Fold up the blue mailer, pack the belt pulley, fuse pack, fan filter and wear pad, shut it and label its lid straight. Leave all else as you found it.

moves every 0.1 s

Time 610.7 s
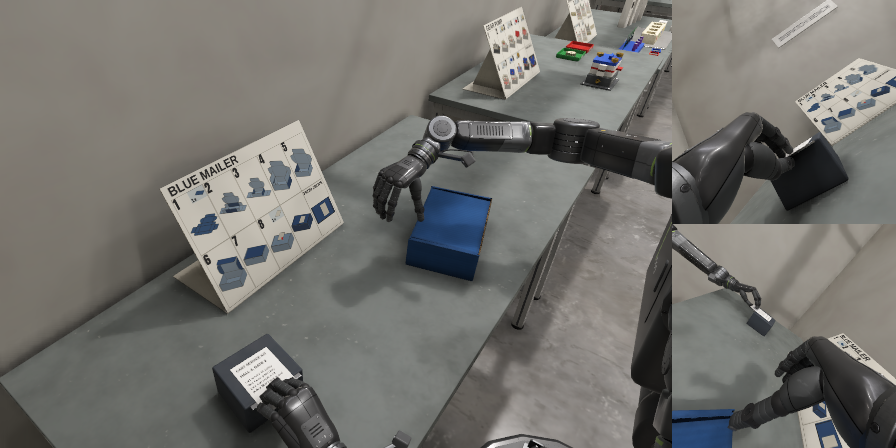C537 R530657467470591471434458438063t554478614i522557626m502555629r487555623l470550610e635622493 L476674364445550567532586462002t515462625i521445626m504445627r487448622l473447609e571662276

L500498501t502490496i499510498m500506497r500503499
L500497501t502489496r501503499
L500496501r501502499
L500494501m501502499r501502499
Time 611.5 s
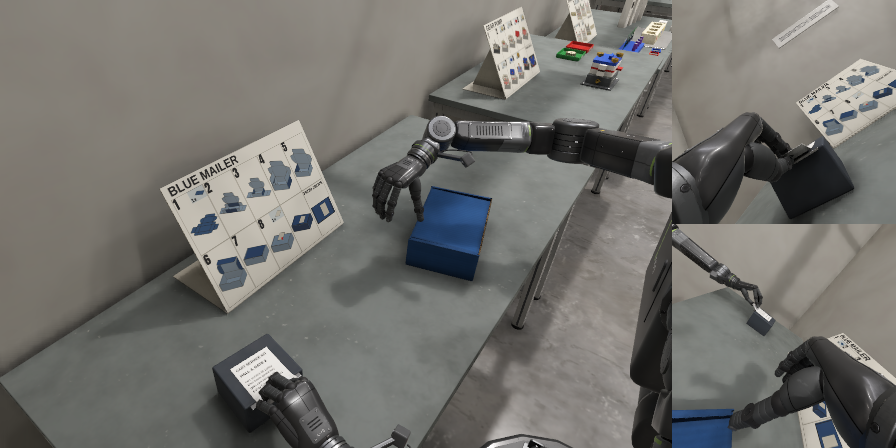C537 R530657467470591471434458438063t554478614i522557626m502555629r487555623l470550610e635622493 L476671364445551566533586461000t515461624i521451625m504449625r488451621l473451609e570661275

L501492501
L501492501
L501492501
L501492500
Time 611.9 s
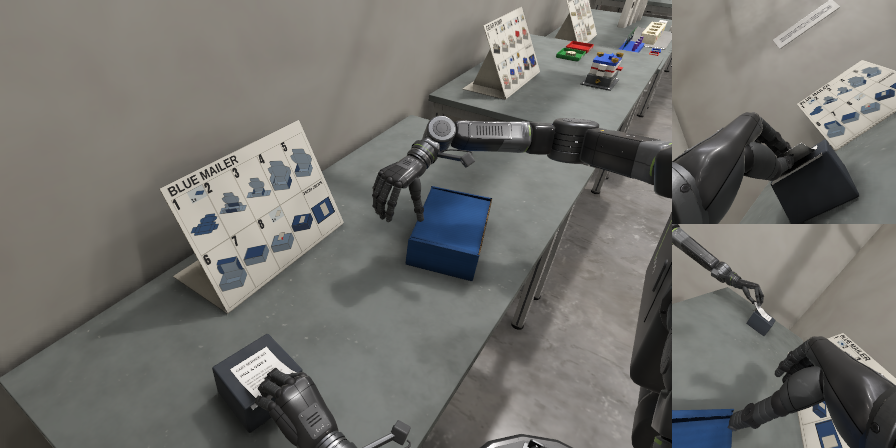C537 R530657467470591471434458438063t554478614i522557626m502555629r487555623l470550610e635622493 L476669365445551566533586462000t515461624i522450626m504449625r488451620l473451609e569660275

L501491500
L500492500m500504498r500499501
L500492500
L501493500
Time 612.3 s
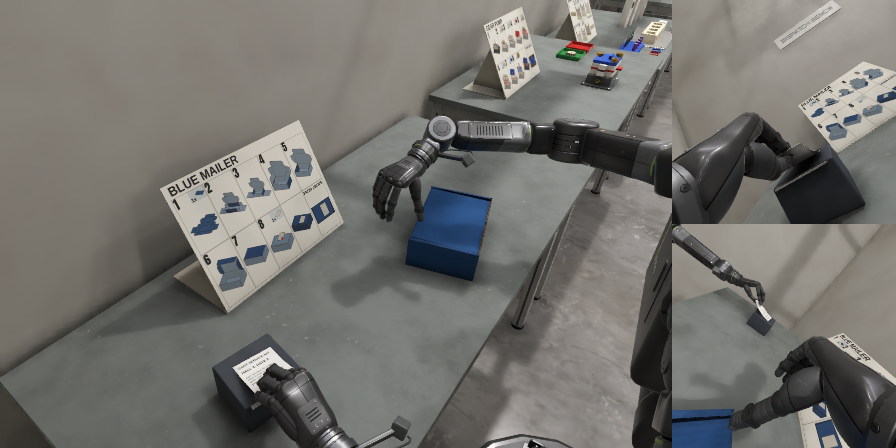C537 R530657467470591471434458438063t554478614i522557626m502555629r487555623l470550610e635622493 L476666365445550566533586461000t515460624i522450626m504448626r488450621l473451609e568659274

L501492500
L501492500
L501492499
L502493499
